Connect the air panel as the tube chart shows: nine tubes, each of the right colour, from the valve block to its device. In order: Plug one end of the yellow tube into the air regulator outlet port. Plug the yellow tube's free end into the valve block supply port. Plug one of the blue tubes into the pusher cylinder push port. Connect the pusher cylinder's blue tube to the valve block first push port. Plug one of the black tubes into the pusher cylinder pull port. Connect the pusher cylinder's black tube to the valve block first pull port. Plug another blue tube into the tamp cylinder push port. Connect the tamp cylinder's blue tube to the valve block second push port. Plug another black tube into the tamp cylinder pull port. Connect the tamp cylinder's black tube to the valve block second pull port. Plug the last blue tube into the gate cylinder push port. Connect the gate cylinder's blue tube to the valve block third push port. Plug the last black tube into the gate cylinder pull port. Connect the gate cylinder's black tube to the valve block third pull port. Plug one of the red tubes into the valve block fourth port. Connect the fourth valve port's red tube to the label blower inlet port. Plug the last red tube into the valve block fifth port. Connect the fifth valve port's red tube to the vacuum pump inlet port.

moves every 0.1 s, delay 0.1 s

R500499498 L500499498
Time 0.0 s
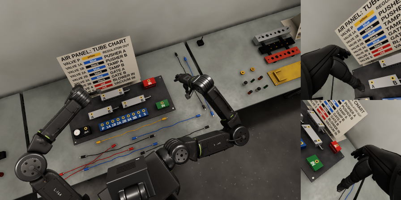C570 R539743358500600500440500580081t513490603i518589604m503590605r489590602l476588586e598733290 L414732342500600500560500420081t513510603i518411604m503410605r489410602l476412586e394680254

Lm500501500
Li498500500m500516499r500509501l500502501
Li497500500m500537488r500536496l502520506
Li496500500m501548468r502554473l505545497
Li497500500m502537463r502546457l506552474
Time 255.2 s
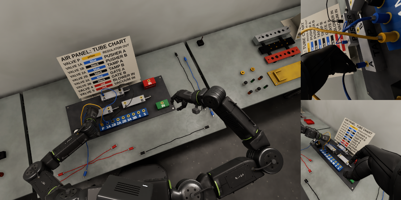C570 R526713321468590472435500576014t512521605i513558605m505537562r492534556l482533550e603692260 L405785335438571534449497414000t512465606i514455606m506463562r492466556l482467550e369739246

L500501499t504471486i506527486
L500502499m500500497r500500498l501500498
L499504499m500500497r500500498
L499506499r500500498l500500498
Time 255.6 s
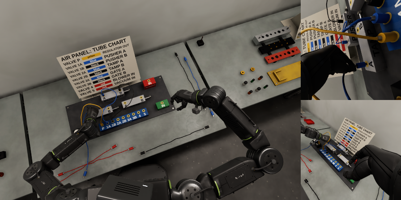C570 R526713321468590472435500576014t512521605i513558605m505537562r492534556l482533550e603692260 L405785335438571534449497414000t512465605i514456606m506463558r492466553l483467548e370739246

L498507498m500500497r500500498l500500498
L498508498r500500498
L498508498m500500498r500500498l500500498
L498508498m500500498r500500498
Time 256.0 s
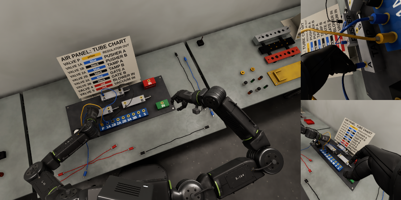C570 R526713320467590473435500576014t512521605i513558605m505537562r492534556l482533550e603692260 L405786335438571534449498414000t512465605i514456606m506463555r492466551l482467546e370739246

L497509498r500499498l500499498
L497509498m500499498
L497509498
Lr500499499l500499499
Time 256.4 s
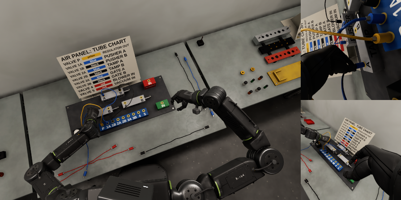C570 R526713321467590473435500576014t512521605i513558605m505537562r492534556l482533550e603692260 L405787335438571534449498414000t512465605i514456606m506462553r492465548l482466544e370740246

L498506498
hold
Lr499499499l500499500
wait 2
L499501500
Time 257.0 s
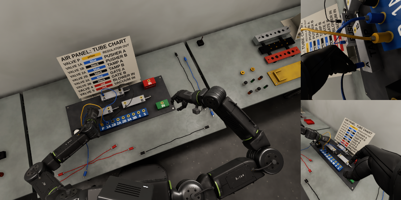C570 R526713320467590473435500576014t512521605i513558605m505537562r492534556l482533550e603692260 L405787335438570535449498414000t512465605i514456606m506462553r491464547l482465543e370740246

L500497501
L500497501t503480491i504519491m500501502r500500501l500500501
Lt501494497i501506497m500502506r500501503l501502503
Lt501505499i500496500m500501506r501503506l500501504
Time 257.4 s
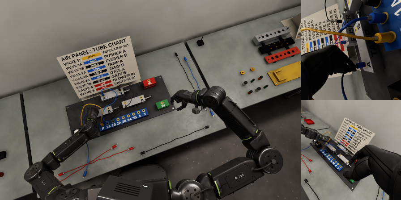C570 R526713321468590472435500576014t512521605i513558605m505537562r492534556l482533550e603692260 L405787335438571534449497414000t512465605i514456606m506463554r491464547l481465543e370740246

Lt500506499i499494500m500501507r500502507l500501503
Lt500507499i499493500m500500505r500501505
Lm500500502l500500501
Lt501502500i500499500m500499502r500500501l500500501
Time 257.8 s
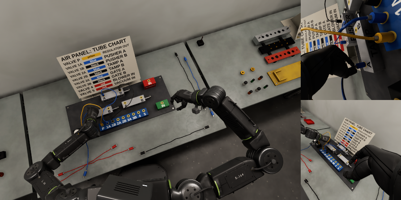C570 R526713321468590472435500576014t512521605i513558605m505537562r492534556l482533550e603692260 L405787335438571534449497414002t512472604i513450605m506464562r491466555l481466547e370739246

L500498497t501503500i500497500r500500501
L506492489t500507501i499492500l500500501e497495499
L512484479l501500501
L517475466
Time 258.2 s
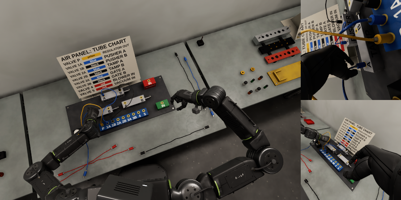C570 R526713321468590472435500576014t512521605i513558605m505537562r492534556l482533550e603692260 L406785333438571534449497414009t513476604i513445605m506463563r491466555l481466548e370739246

L518469457499500499500i500498500l501500501
L513461456497500495500
L508455462493499490500
L502454472488499483500l500501501
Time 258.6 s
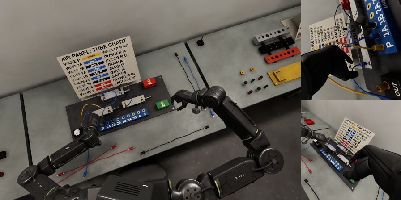C570 R526713321467590472435500576014t512521605i513558605m505537562r492534556l482533550e603692260 L411773319442574532449497414014t512479605i513442605m506463563r491466556l482466549e364734241

L499454481484498478500
L496455487482498475500
L496454489482498473500
L495454491482498472500
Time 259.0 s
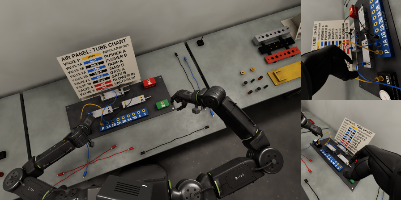C570 R526713321467590472435500576014t512521605i513558605m505537562r492534556l482533550e603692260 L411759313463591515450494414014t512479605i513442605m506463563r491466556l482467550e357722239

L494453492482497472500
L492452494483497471500
L490452495485498470500
L488452498487498469500
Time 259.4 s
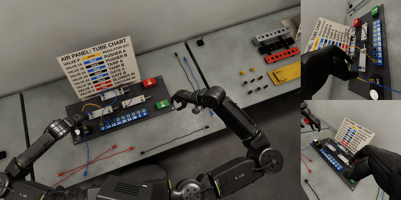C570 R526713321467590472435500576014t512521605i513558605m505537562r492534556l482533550e603692260 L410746311489599498450493414014t512479605i513442605m506463563r491466556l482467550e354713237

L487453499488498469500
L486454500489498469500
L487457500490499471500
L490469500493499480500
